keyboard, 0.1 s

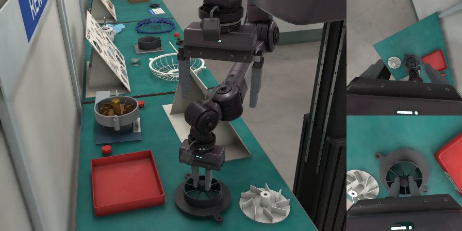R 51 675 792, 1 100 1, -92 0 39, 22. L 68 306 594, 0 100 0, -94 0 34, 110. Base. Camera 1514, -2 50 86, 100 4 0

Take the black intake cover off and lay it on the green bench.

R> f4 x22
